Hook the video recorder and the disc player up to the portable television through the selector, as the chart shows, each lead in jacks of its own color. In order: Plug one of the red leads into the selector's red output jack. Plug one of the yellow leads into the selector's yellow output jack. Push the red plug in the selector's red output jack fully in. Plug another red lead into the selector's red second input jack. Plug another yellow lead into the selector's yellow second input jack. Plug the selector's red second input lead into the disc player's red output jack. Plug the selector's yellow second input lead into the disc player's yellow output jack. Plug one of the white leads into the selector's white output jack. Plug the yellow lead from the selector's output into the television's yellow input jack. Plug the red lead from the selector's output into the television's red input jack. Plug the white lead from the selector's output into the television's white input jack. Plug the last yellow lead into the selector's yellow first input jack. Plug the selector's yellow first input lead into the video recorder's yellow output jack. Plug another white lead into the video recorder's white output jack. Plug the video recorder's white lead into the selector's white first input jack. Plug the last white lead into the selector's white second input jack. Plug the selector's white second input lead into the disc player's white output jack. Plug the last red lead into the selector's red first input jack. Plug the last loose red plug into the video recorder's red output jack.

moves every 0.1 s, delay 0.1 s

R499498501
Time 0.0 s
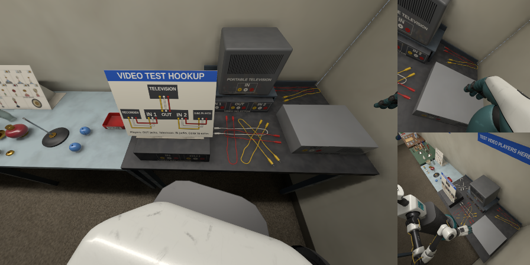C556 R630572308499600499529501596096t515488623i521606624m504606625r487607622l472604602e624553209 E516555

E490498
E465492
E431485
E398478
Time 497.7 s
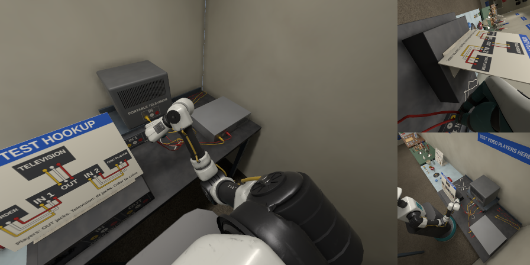C546 R451618349464584540427500432000t515543625i517552626m507545563r490543556l478542551e518625298 E462545

R503503497500498500500
R503503496
R503504497
R502504497501499501500
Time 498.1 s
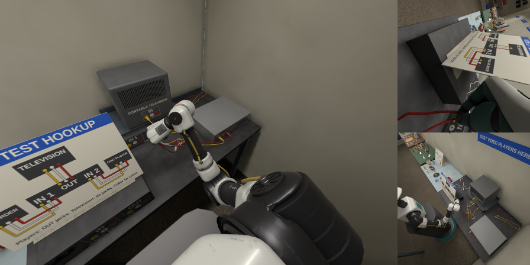C546 R452620348463585539428500431000t515543625i517552626m507545563r490543556l478542551e520626298 E462545

R503503497
R503503496500499500500
R503503496500499500500
R502504496
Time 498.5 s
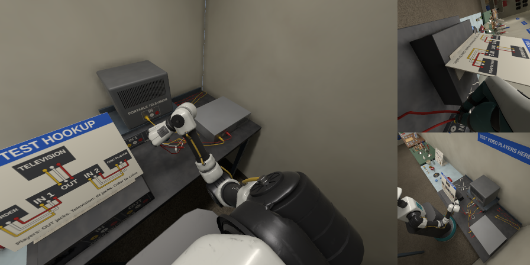C546 R454622347462584539429500430000t515543625i517552626m507545563r490543556l478542551e523627297 E462545

R503504497500499500500
R503504497500499500500
R503504497
R503503496500499500500
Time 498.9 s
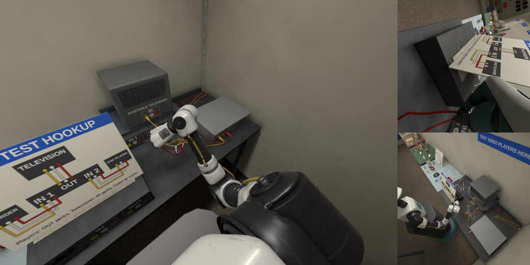C546 R455624346461584538430500429000t515543625i517552626m507545563r490543556l478542551e526628296 E462545

R503503496
R503503497501499500500
R503504497501499500500
R503503497500498500500
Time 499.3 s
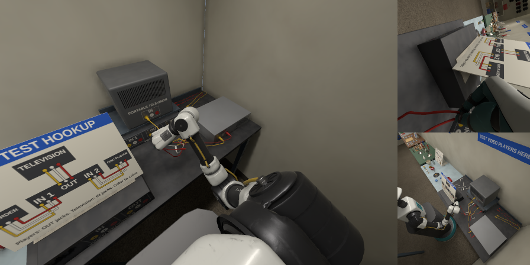C546 R456626346461584538431500428000t515543625i517552626m507545563r490543556l478542551e528628295 E462545

R503503496
R503503496
R503504496
R503504497500499500500
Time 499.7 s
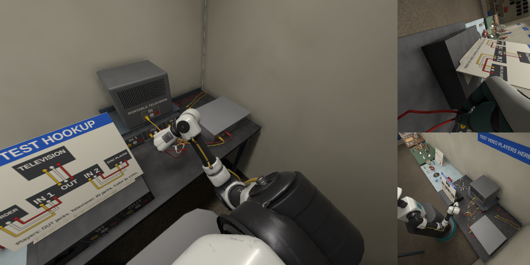C546 R457628345460584537432500427000t515543625i517552626m507545563r490543556l478542551e531629295 E462545

R502503497
R502503497
R503503496
R503504496501499500500
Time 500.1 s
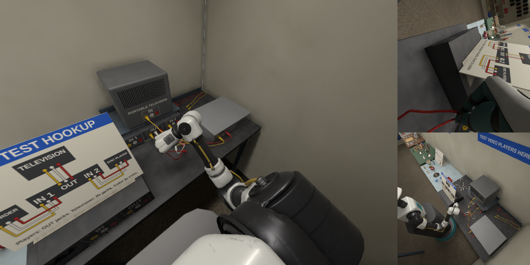C546 R459630344460584537432500426000t515543625i517552626m507545563r490543556l478542551e533629294 E462545

R503504496
R503503497500499500500
R503503497
R503503497
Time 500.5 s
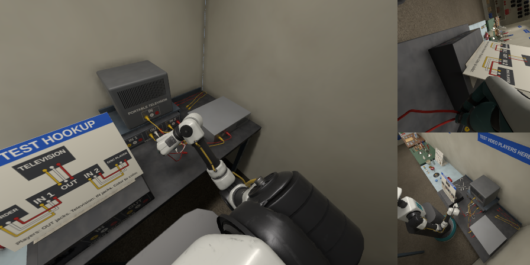C546 R460632343459584537433500425000t515543625i517552626m507545563r490543556l478542551e537629293 E462545

R503503496500499500500
R503503496
R503503497
R503503497
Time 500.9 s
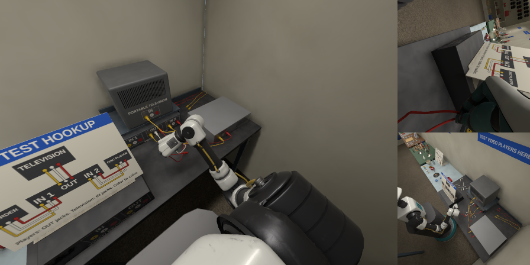C546 R462634342459584536434500425000t515543625i517552626m507545563r490543556l478542551e539630292 E462545

R503503497
R503503497
R503503497501499500500
R503503497
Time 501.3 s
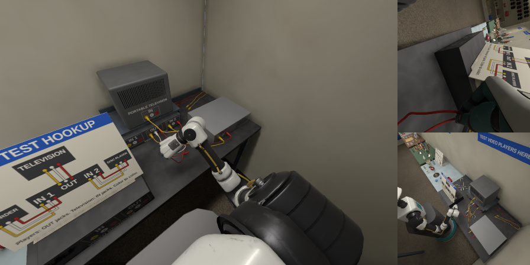C546 R463635341459584536434500425000t515543625i517552626m507545563r490543556l478542551e541630291 E462545

R503504497
R503503497
R503503497
R503503496
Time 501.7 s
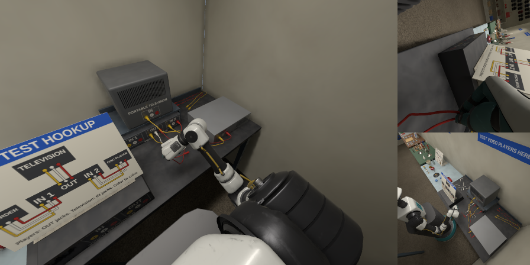C546 R464637340459583536435501424000t515543625i517552626m507545563r490543556l478542551e544630290 E462545

R503504496
R503503497
R504503497500499500500
R504503497
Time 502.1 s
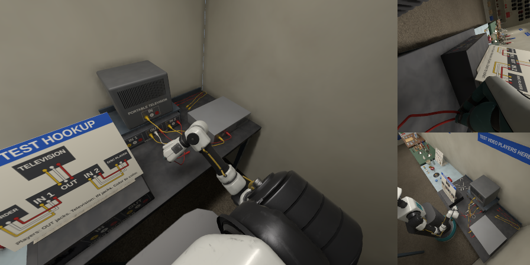C546 R466639339459583536435501424000t515543625i517552626m507545563r490543556l478542551e547630289 E462545

R504503496
R503503497
R503503497
R504503497
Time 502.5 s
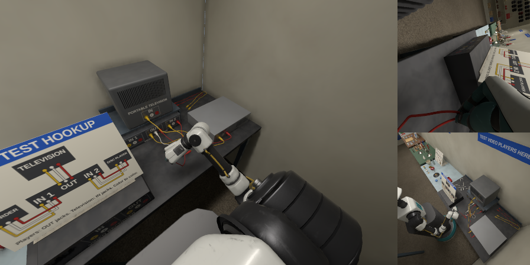C546 R468641338458584536435501424000t515543625i517552626m507545563r490543556l478542551e550629288 E462545

R504503497
R503503497
R502503497
R503503497
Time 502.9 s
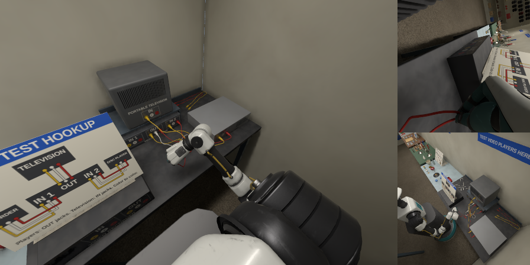C546 R469642338458583536435501424000t515543625i517552626m507545563r490543556l478542551e553629287 E462545

R504503497
R504503497
R503503498
R503503498
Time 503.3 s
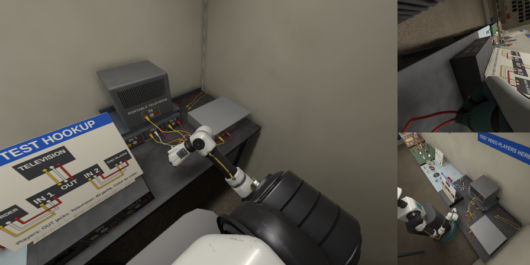C546 R471644337458583536435501424000t515543625i517552626m507545563r490543556l478542551e556628287 E462545

R503504498
R503503497
R503503498
R503503497
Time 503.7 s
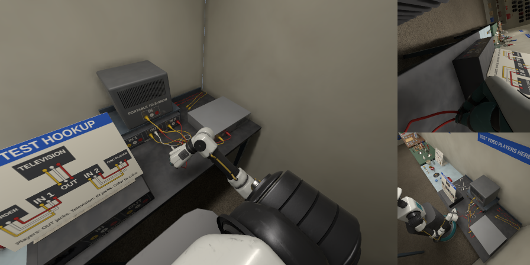C546 R472646336458584536435501424000t515543625i517552626m507545563r490543556l478542551e558628286 E462545

R503504497
R503503497
R503503497
R503503497
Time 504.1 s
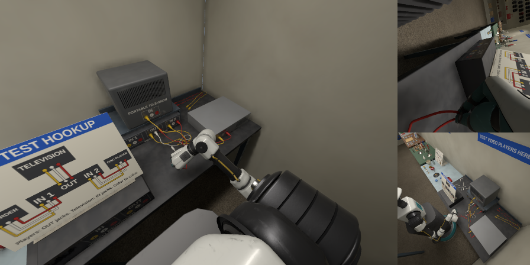C546 R474648335458583536435501424000t515543625i517552626m507545563r490543556l478542551e561627285 E462545

R503504497
R503503497
R503504497
R503504497
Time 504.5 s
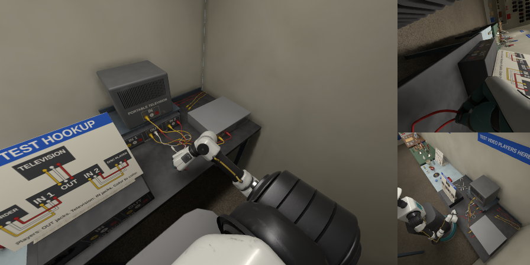C546 R475649334458584536435501424000t515543625i517552626m507545563r490543556l478542551e563626284 E462545

R503504498
R503503498
R503504498
R503504497
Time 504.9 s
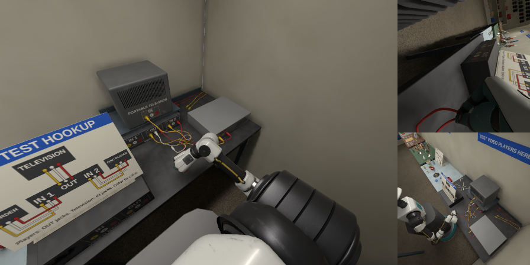C546 R477651334458583536435501424000t515543625i517552626m507545563r490543556l478542551e566626283 E462545

R503504497
R503503498
R504503498
R504503497
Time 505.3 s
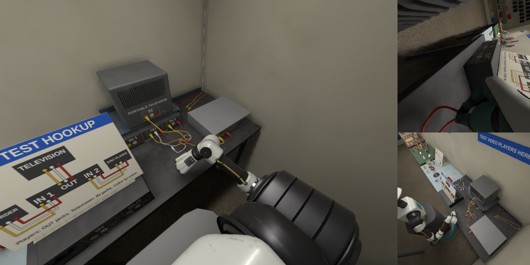C546 R479653333458583536435501424000t515543625i517552626m507545563r490543556l478542551e568625282 E462545

R503503497
R502502498
hold
hold
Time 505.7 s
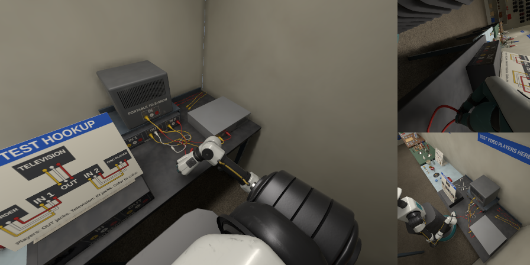C546 R480655332458583536435501424000t515543625i517552626m507545563r490543556l478542551e570624282 E462545

hold
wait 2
R498500500
hold
hold
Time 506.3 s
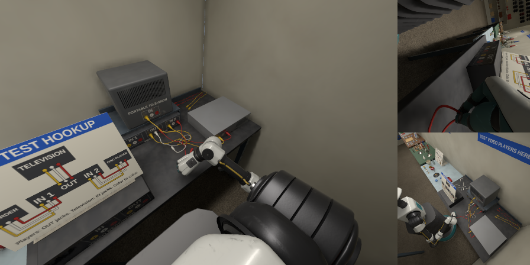C546 R480655332458583536435501424000t515543625i517552626m507545563r490543556l478542551e571624282 E462545

hold
hold
Rt501518493i503481492m500500501r500500501
Rt501506497i501493497m500499504r500500503l500500501
Rt500491499i498510500m500498508r501496506l501498506
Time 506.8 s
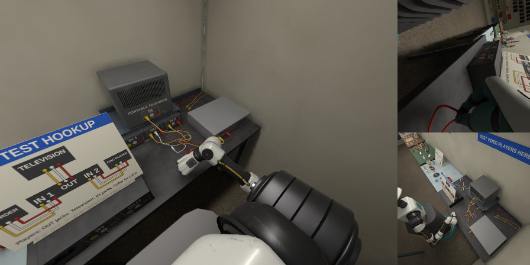C546 R480655332458583536435501424000t515543625i517552626m507545563r490543556l478542551e570624281 E462545

Rt499485499i497517501m500500506r500497508l501498507
Rt500484500i498515500m500500506
Rt500491500i499507499m500500505l500499503
Rt500498500i500501499r500500502
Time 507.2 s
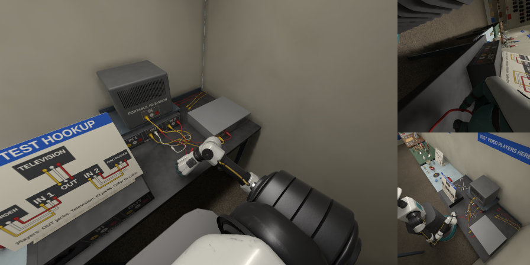C546 R480655332458584536435501424010t515530624i515565626m507544571r490540564l479540558e570624281 E462545

Ri500499500
hold
hold
hold
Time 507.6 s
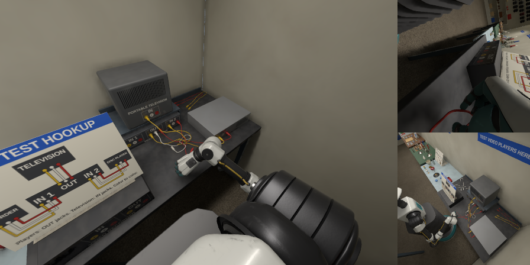C546 R480655332458584536435501424012t515528624i515566625m507544574r490540566l479539559e570624281 E462545

R500489500t500501500i500499500
R500481502500501500500t500504499i500496499m500500499
R500478506501506501500t500501500i500499500m499500500
R500483510501512501500
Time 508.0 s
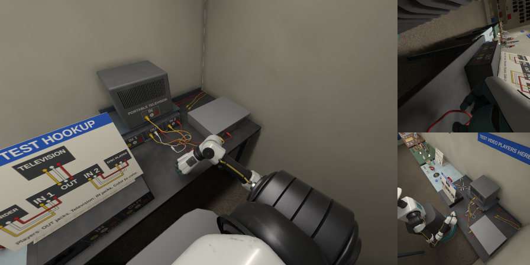C546 R480652332459584536435501424010t515529624i515565625m507544574r490540566l479539559e572622284 E462545

R502489512501516501500
R502495513501518501500
R501498513502518501500
R500498513502518501500
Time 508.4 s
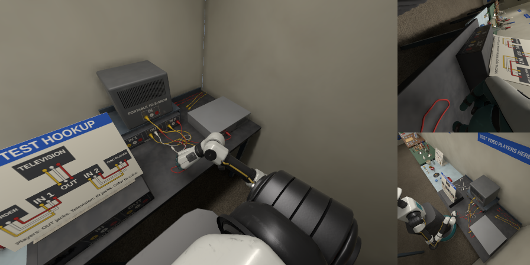C546 R482647338465583545421500438010t515529624i515565625m506544574r490540566l479539559e575620284 E462545

R501498514502518500500
R502498514502519500500
R501499514502519501500
R501498514502518501500
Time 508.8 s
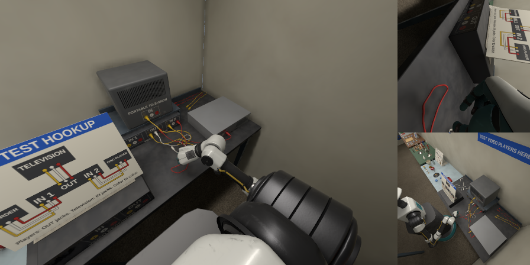C546 R483647344477581553409501460010t515529624i515565625m506544574r490540566l479539559e570625277 E462545

R500498513502516500500
R500498512502514500500
R500499509501511500500
R500499506501507500500
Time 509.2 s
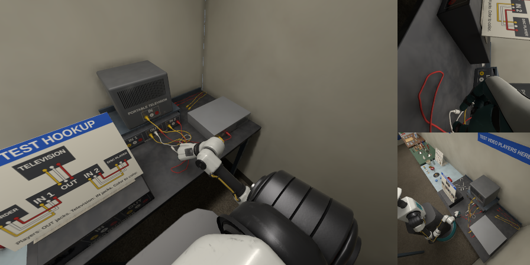C546 R484646349489580559402500481010t515529624i515565625m506544574r490540566l479539559e562630271 E462545

R500499503501504500500
hold
hold
hold
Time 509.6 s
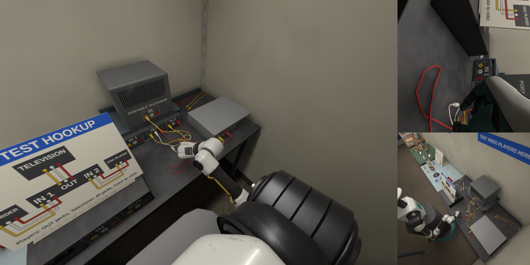C546 R484646351493579560401500488010t515529624i515565625m506544574r490540566l479539559e559631269 E462545

R500501503500503500500
R501504507501506500500
R503507512501509500500
R505508515502511499500
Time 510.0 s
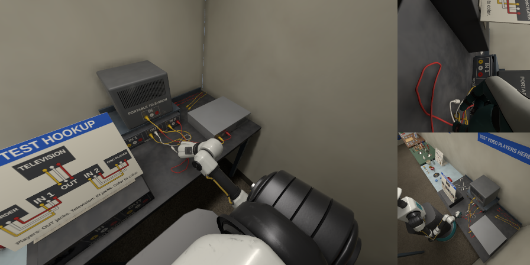C546 R485648353496579561400500493010t515529624i515565625m506544574r490540566l479539559e557632268 E462545

R506510518502513499500
R506510518503514500500
R507511519503515499500
R506511518503515499500
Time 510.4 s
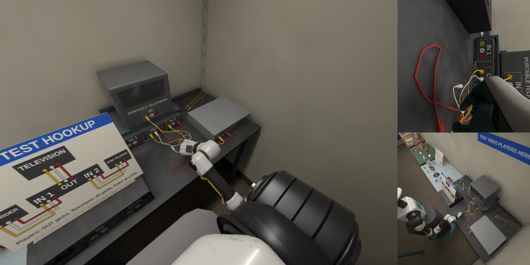C546 R488652361507577563401500511010t515529624i515565625m506544574r490540566l479539559e552633267 E462545

R505510517502514499500
R504508514502511500500
R504506511502509500500
R503504507502506500500
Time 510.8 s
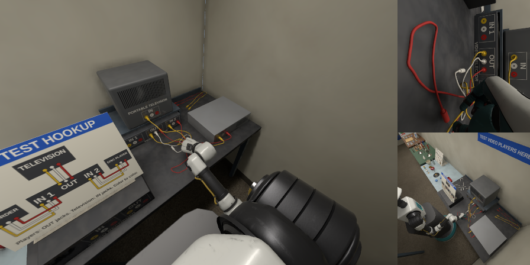C546 R491656367519576562404500528010t515529624i515565625m506544574r490540566l479539559e546635266 E462545

R501501503
hold
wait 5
R500499500
hold
